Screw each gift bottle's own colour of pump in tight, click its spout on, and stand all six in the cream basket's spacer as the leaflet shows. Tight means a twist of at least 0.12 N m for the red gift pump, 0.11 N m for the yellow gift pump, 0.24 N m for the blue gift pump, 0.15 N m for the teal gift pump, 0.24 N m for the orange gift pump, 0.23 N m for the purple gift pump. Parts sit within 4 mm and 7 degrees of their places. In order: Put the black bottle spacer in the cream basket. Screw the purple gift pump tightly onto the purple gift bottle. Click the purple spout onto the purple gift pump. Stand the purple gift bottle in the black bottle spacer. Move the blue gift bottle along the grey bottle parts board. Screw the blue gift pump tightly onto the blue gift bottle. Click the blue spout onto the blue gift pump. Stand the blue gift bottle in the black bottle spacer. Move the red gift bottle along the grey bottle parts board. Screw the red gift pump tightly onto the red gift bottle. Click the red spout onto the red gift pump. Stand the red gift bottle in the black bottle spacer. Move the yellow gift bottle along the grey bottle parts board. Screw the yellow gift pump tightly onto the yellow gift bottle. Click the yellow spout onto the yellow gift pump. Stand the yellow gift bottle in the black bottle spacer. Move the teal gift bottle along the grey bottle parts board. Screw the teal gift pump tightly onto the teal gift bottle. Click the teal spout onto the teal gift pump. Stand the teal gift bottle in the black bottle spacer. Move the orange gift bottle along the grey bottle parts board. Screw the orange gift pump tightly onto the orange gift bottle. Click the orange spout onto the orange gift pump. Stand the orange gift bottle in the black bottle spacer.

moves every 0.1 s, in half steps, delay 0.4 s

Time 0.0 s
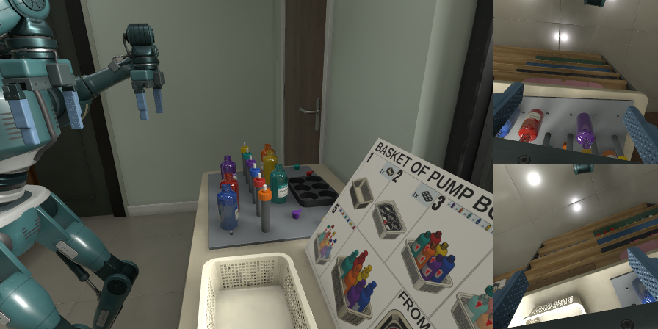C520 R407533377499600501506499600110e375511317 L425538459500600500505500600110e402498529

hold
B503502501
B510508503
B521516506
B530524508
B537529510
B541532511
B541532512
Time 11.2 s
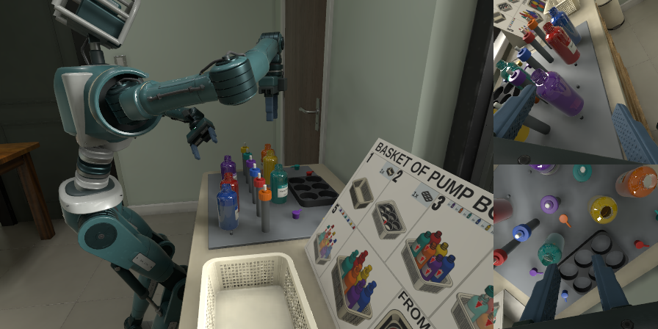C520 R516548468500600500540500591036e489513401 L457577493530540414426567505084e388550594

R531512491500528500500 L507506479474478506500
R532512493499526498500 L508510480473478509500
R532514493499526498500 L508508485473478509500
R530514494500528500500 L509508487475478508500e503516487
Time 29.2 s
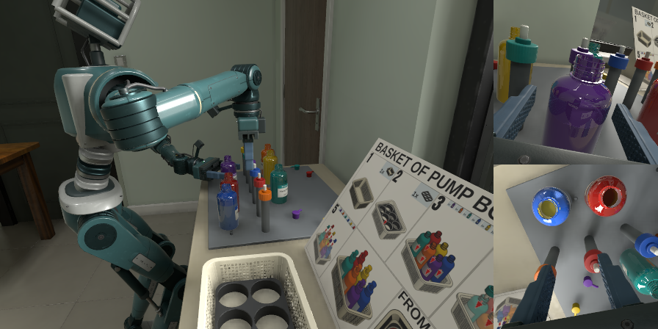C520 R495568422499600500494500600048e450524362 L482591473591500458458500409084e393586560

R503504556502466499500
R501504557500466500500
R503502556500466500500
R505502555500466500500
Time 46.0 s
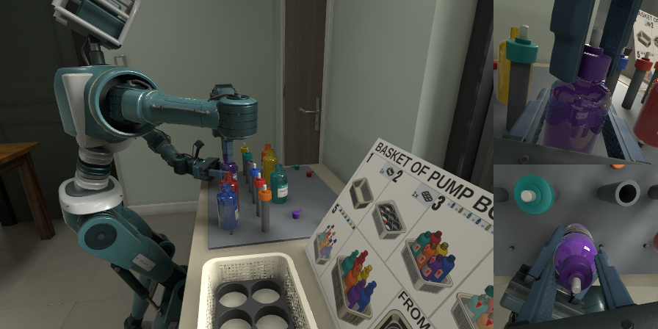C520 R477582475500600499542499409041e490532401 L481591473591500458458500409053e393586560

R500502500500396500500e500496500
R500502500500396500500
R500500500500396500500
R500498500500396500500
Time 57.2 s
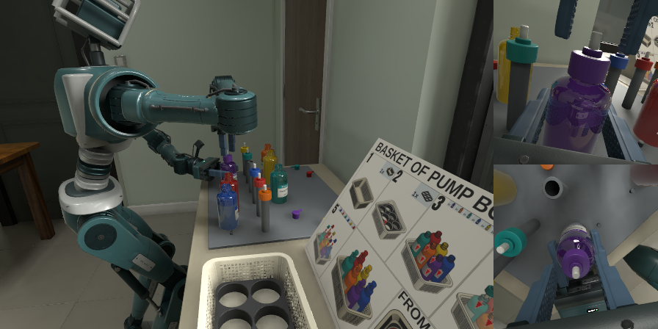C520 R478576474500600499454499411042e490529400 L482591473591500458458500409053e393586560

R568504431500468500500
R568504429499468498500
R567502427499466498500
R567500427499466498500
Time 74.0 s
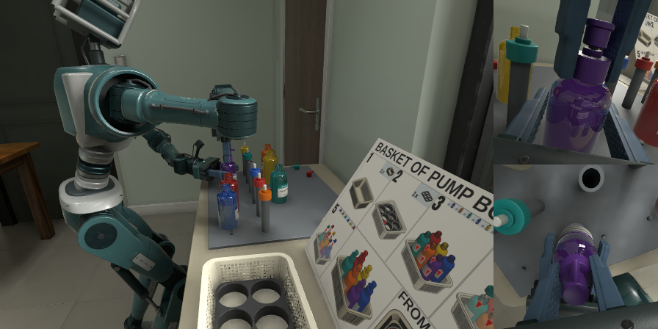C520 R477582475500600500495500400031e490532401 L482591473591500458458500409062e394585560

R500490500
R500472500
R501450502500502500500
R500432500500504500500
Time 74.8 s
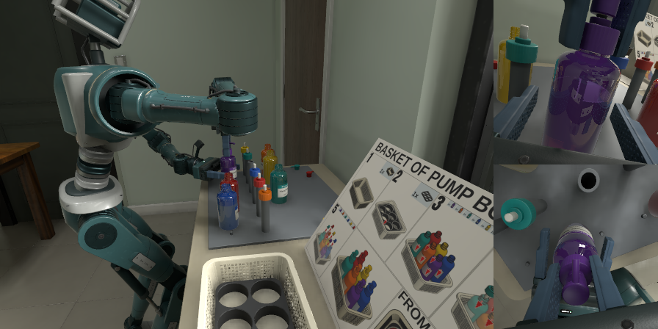C520 R477575475500600500494500400031e490530401 L482591473591500458458500409080e394585560

R502420481498532501500e491448491
R506442466500534500500
R507468450500536500500
R509486437500536500500
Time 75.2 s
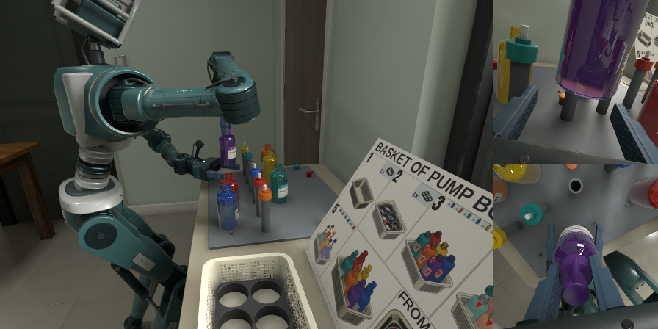C520 R477556474500600500479500402031e491523402 L482591473591500458458500409080e394585560

R510496435500536500500
R511498432500534500500
R512498429497534499500
R514496429498536501500
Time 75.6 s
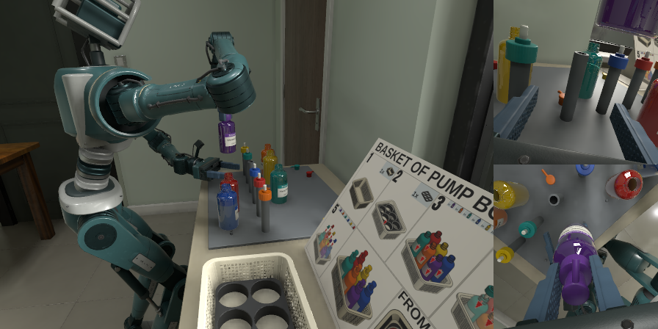C520 R478546467500600499458499409031e488516397 L481591473591500458458500409080e394585560

R513496431500536500500
R511498432500534500500
R509500436499532498500
R508502445500528500500
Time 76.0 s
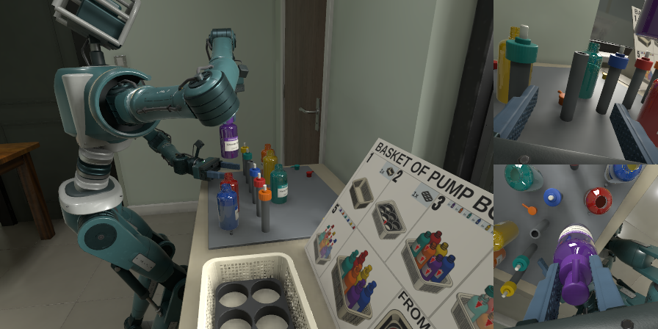C520 R481545451500600499433499426031e479519384 L482591473591500458458500409080e394585561

R509502451498526501500e457504467 Le499500498
R509500446498528501500
R512500438498532501500
R511500432499536498500
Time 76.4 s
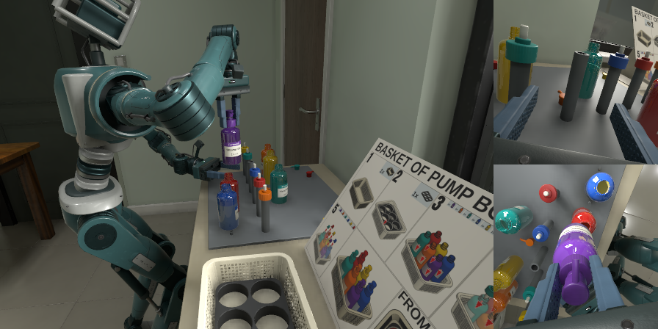C520 R483545437500600500417500445031e468523372 L482591473591500458458500409080e394585561

R509502433500536500500e430486467
R507502432500534500500e422474469
R505504428500536500500e418464473
R504506431499536498500e419460480
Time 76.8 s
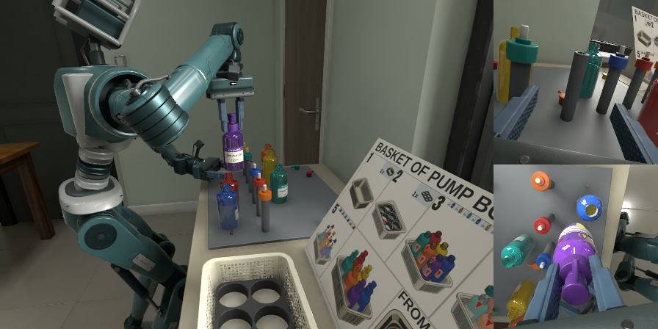C520 R485545425499600499407499464031e457524365 L482591473591500458458500409080e394585560

R504504431499536498500e420450488
R502504432500534500500e427450496
R504504431500534500500e433446504
R503506429500536500500
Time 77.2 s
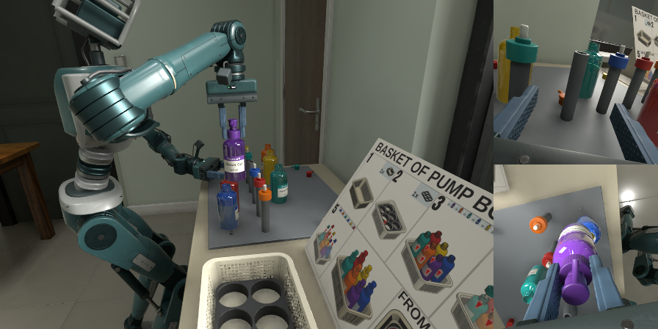C520 R486546410499600500400499490031e441519359 L482591473591500458458500409080e394585560

R502506432500536500500
R502506432500536500500
R501506430498534501500
R503506429497536499500
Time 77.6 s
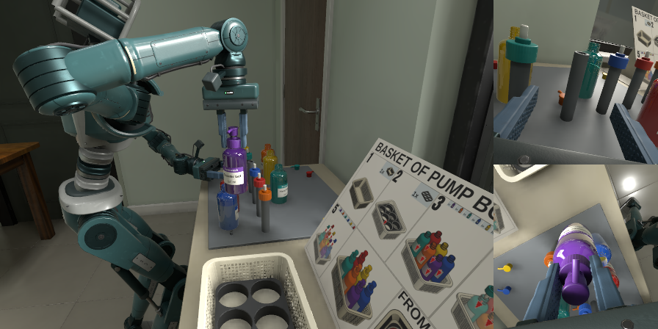C520 R487548395499600500401499516031e425508358 L482591473591500458458500409080e394585560

R504506431497536499500
R503506429500536500500
R503508429500536500500
R503510425500534500500
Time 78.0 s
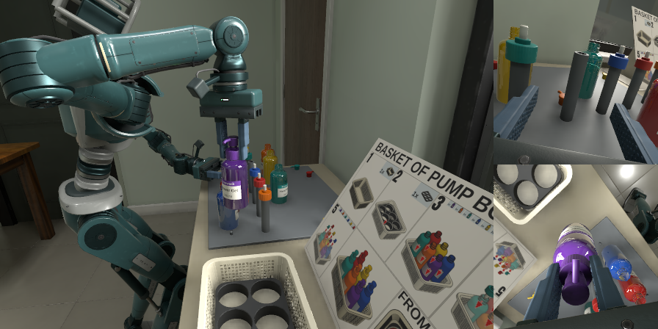C520 R488549382499600500408499538031e417505358 L482591473591500458458500409080e394585560

R501514420498534501500
R501516415498534501500
R501516411499532498500e505510496
R500516409499530498500
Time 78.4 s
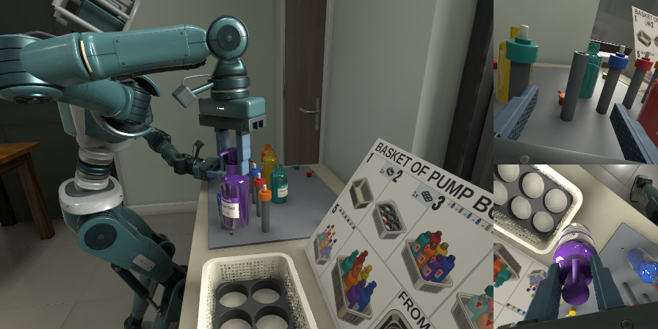C520 R488551367499600500421499561031e414504359 L482591473591500458458500409080e394585560

R502518410500530500500
R503518411498530501500
R503516411498530501500
R501522420497528499500
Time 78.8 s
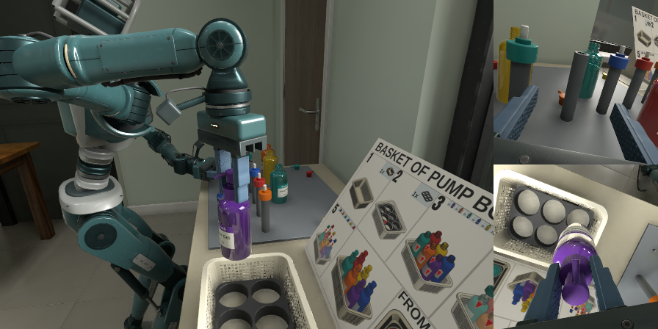C520 R488555347499600501441499581031e414504359 L482591473591500458458500409080e394585560

R500536431499522498500e529526495
R502548454500514500500
R503552479
R500542496
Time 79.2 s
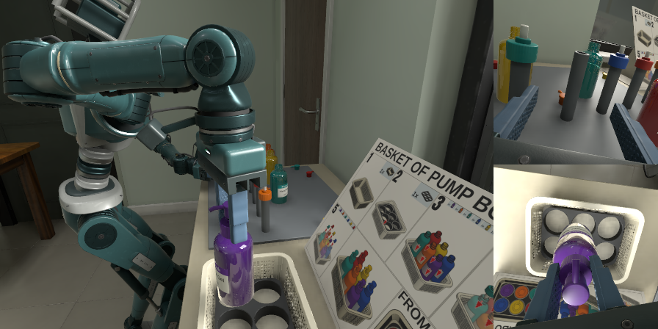C520 R489559327499600501460499592031e419506358 L482591473591500458458500409080e394585560

R498532501
R500518500
R501508502
R500500500
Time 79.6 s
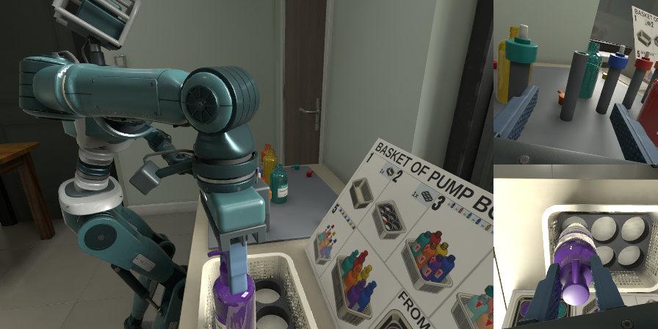C520 R489569319499600501469499595031e424511357 L482591473591500458458500409080e394586561

hold
hold
hold
R498502501
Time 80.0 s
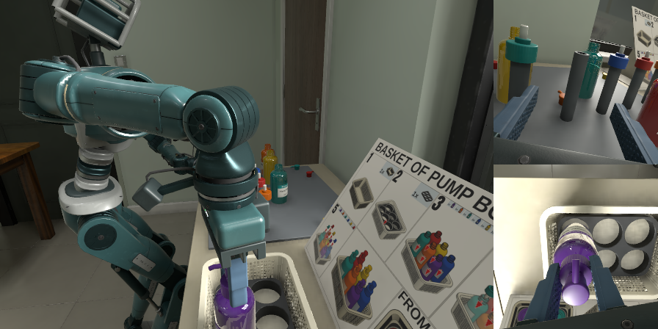C520 R489573319499600501469499595031e424512357 L482591473591500458458500409080e394586561

R497506499
R496510497
R497512499
R498514501
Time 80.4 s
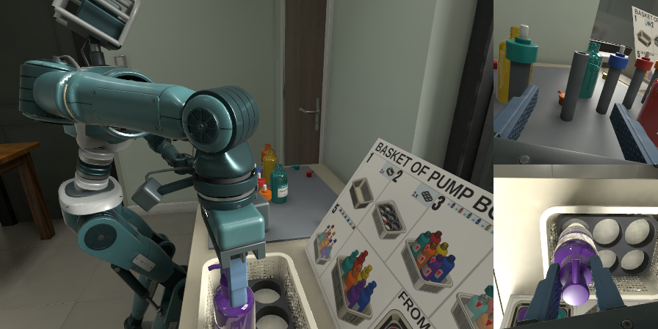C520 R489573319499600501469499595031e424512357 L482591473591500458458500409080e394586561

R498516501
R500518500
R500518500
R498516501
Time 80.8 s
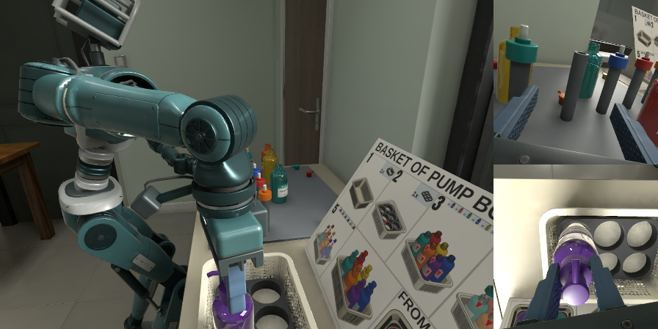C520 R488576319499600501468499595031e424513357 L482591473591500458458500409080e394586560

R498514501
R498512501
R500510500
R500508500
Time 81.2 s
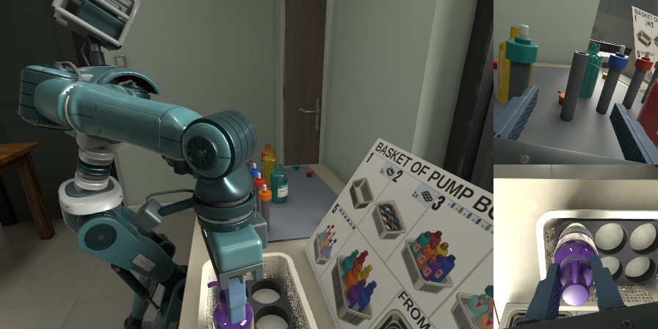C520 R488580319499600501469499595031e424514357 L482591473591500458458500409080e394586561

R500504500
R500502500
hold
hold
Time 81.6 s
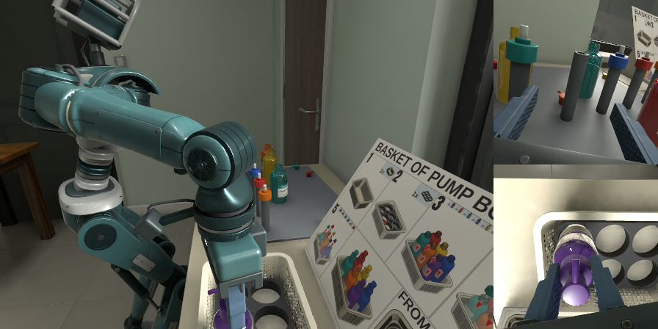C520 R488582319499600501468499595031e424515356 L482591473591500458458500409080e394586561

hold
hold
R500500500
hold
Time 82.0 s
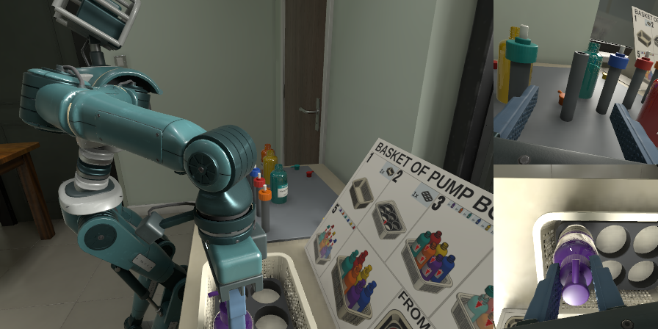C520 R488583319499600501468499595031e424515356 L482591473591500458458500409080e394586561

R500502500500500500515
R500500500500500500511
hold
hold
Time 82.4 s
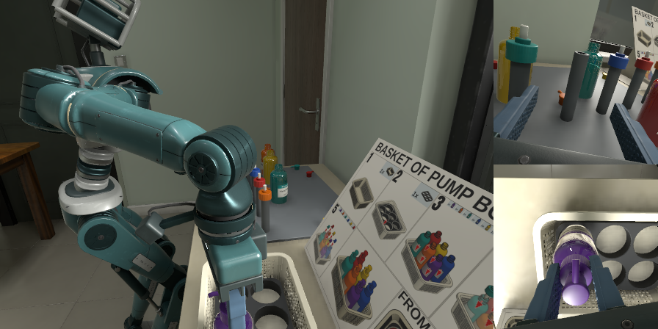C520 R488583319499600501469499595031e424515356 L482591473591500458458500409080e394586561

hold
hold
hold
hold
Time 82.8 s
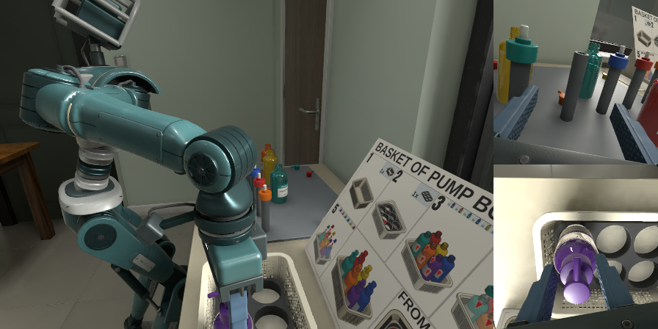C520 R488583319499600501469499595042e424515356 L482591473591500458458500409080e394586561

R501482502e496500500
R501462502
R500444500500494500500
R499434503500488500500
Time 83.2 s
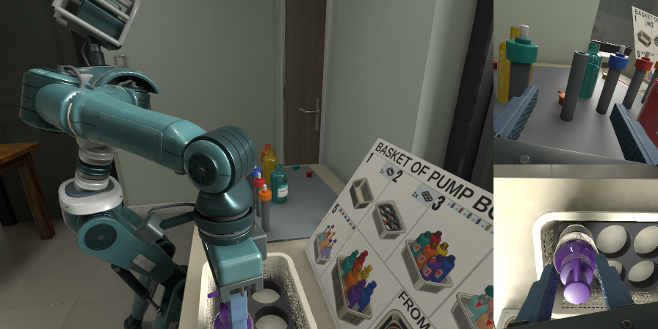C520 R488583319499600501469499595042e424515356 L482591473591500458458500409080e394586560

R498438505500478500500
R499448507500470500500
R500462513500466500500e491494500
R500474522500464500500
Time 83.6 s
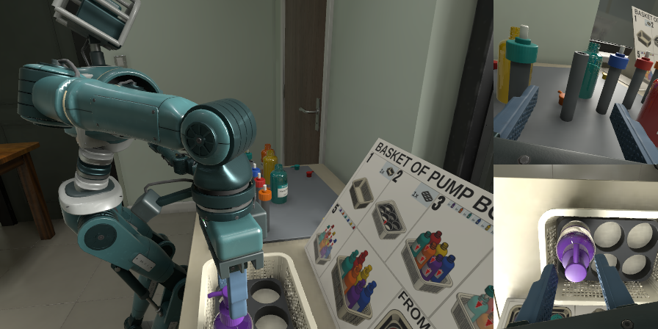C520 R488574319499600501466499594042e423513357 L482591473591500458458500409080e394586560

R499486534500464500500
R496494542500464500500
R496498546500464500500
R497500548500466500500
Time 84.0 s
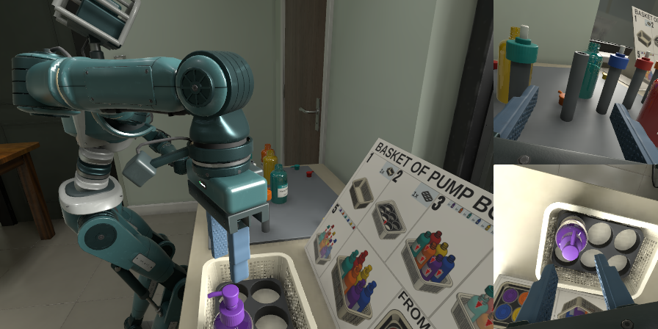C520 R488564322499600500446499584042e422510357 L482591473591500458458500409080e394585560

R496500551500466500500
R496500551500464500500
R496500551502466499500e485506501
R498498550503466501500
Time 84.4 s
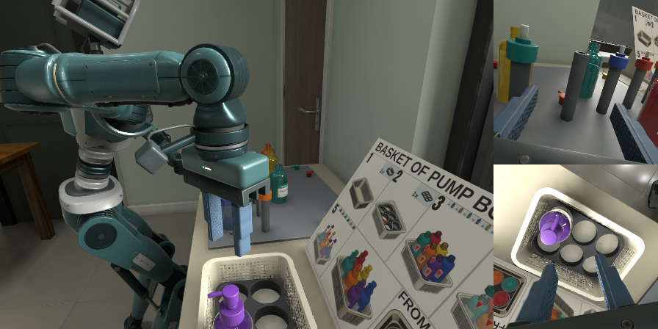C520 R487563330499600500426500567042e417508357 L482591473591500458458500409080e394585560

R498498550501466502500
R498498550500464500500
R498500550500464500500
R497500548500466500500e493508499
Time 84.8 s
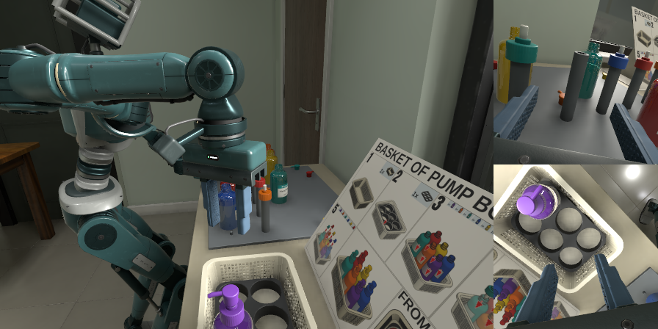C520 R486563341500600500411500546042e413508358 L481591473591500458458500409080e394586560

R497500548501466502500
R497498548502466499500
R497496548502466499500
R497496548500464500500
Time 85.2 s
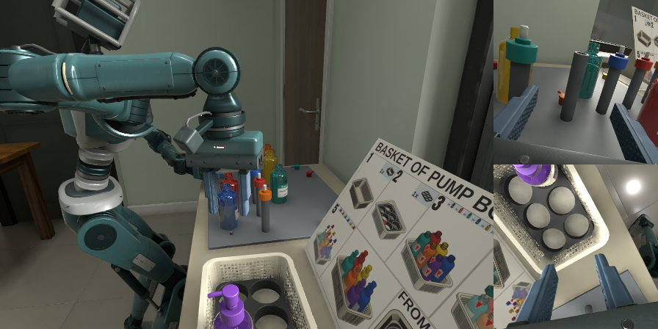C520 R486562352499600499402500521042e411508358 L482591473591500458458500409080e394586561

R498500546501464502500
R497500548501464502500
R496498551500466500500e505510496
R496498551500466500500
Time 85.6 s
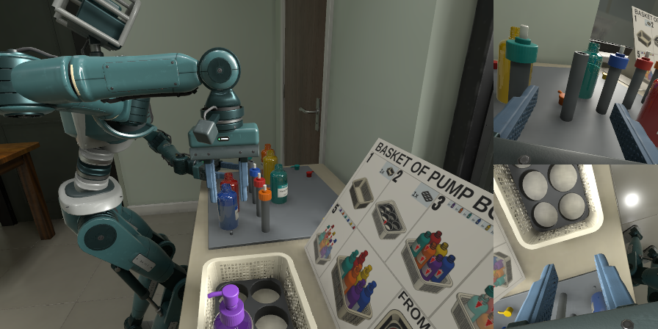C520 R485562362500600499400500495042e410509358 L481591473591500458458500409080e394586561

R497502548502466499500
R497504548502466499500
R498504541500464500500
R496504533500464500500
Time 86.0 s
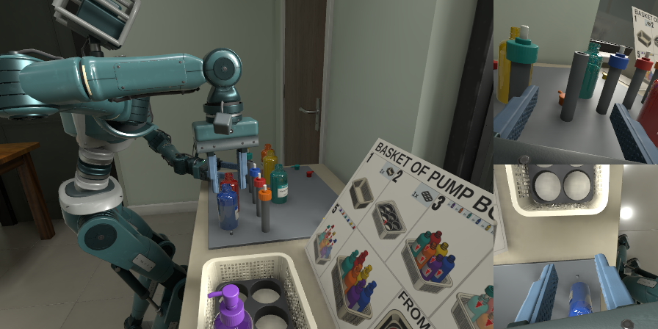C520 R484561373500600499405499469042e411510358 L482591473591500458458500409080e394586560

R497506530500466500500
R498506532500466500500
R496506533500466500500e514512497
R496506533501466502500
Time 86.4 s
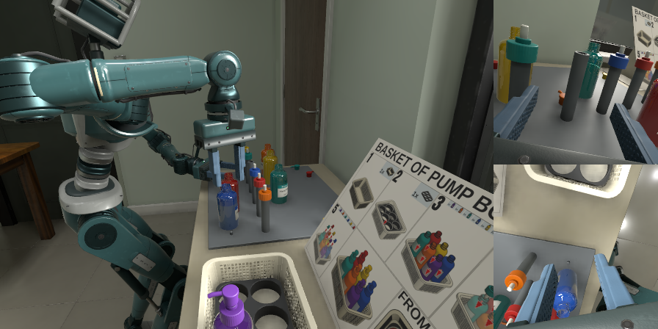C520 R484562382500600499416499446042e413511357 L482591473591500458458500409080e394585560

R495506531501466502500
R496506533500464500500
R496504533502464499500
R495504531502466499500
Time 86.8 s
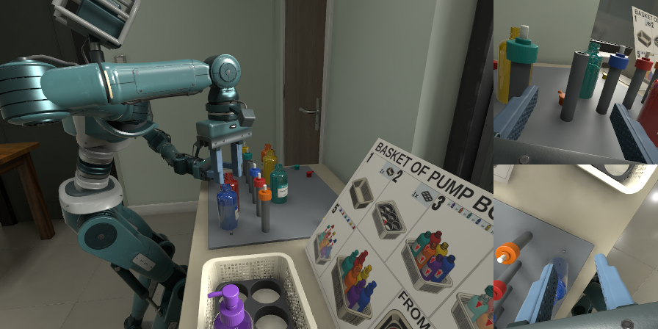C520 R483563389500600499433499426042e415512357 L482591473591500458458500409080e394585560

R494504532500466500500
R495506531500466500500e520512499
R496506533500464500500
R496506533500464500500
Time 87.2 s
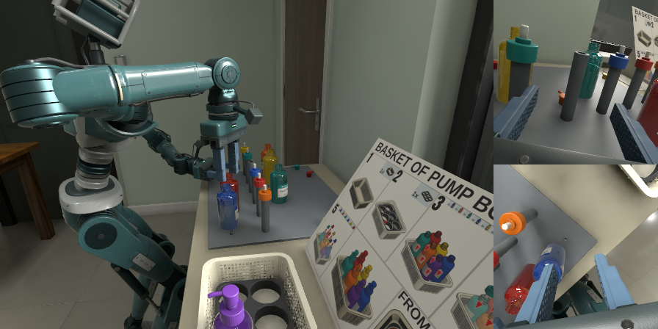C520 R482565396500600499454499411042e419513356 L482591473591500458458500409080e393585560

R494504532500466500500
R495506531500466500500
R495506531500466500500
R495506531501466502500
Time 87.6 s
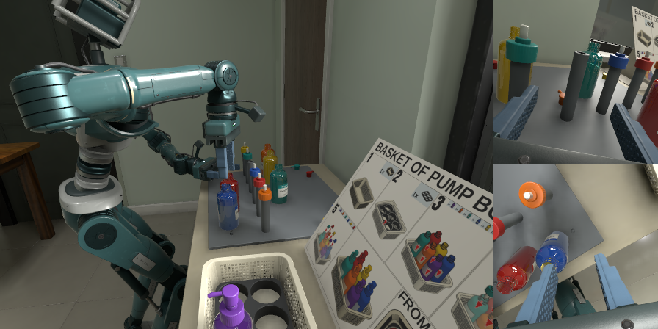C520 R482566402501600499475499403042e422515356 L482591473591500458458500409080e394585560

R494508529501466502500
R497510526500470500500
R498516519500474500500e516510501
R498524510500478500500
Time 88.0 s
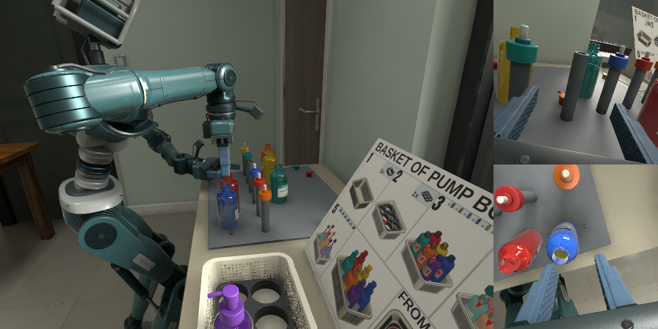C520 R481567409501600499504499400042e427515356 L482591473591500458458500409080e394585560

R500524504502484499500
R501520502502490499500
R500512500500494500500
hold
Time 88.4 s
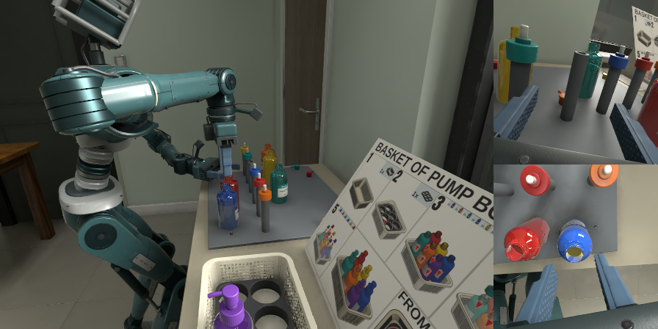C520 R480570414500600499526499403042e432517357 L482591473591500458458500409080e394585560

hold
hold
R500504500
R499510498
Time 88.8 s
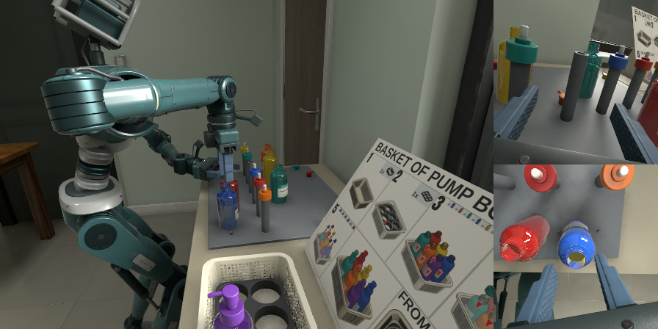C520 R480573414501600500532499405042e432517357 L482591473591500458458500409080e394585560

R499518498
R499522498
R499522498
R501522497
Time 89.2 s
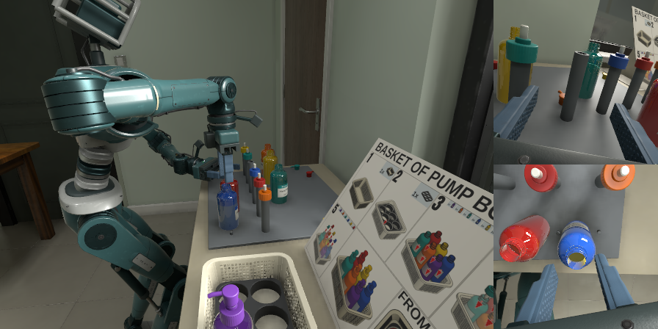C520 R480574414501600500533499405042e432517357 L482591473591500458458500409080e394586560

R500520500
R500516500
R498512501
R498508501
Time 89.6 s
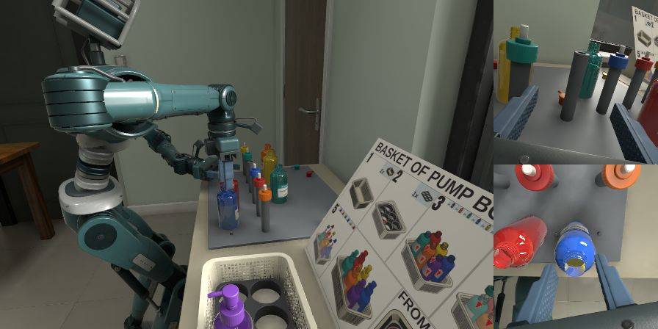C520 R480579414501600500533499405042e432516357 L482591473591500458458500409080e394586560

R500504500
hold
hold
R500500500500500500460
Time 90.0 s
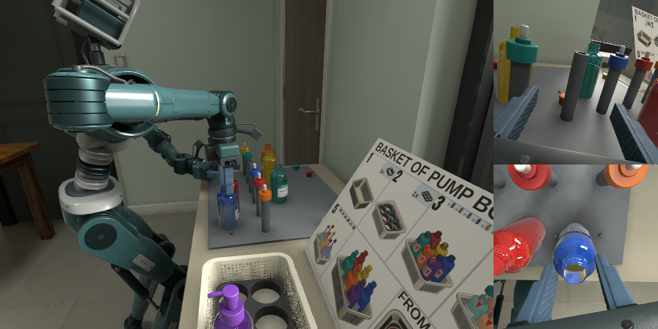C520 R480582414501600500532499405042e432516357 L482591473591500458458500409080e394586560

R500500500500500500460
R500500500500500500464
hold
hold
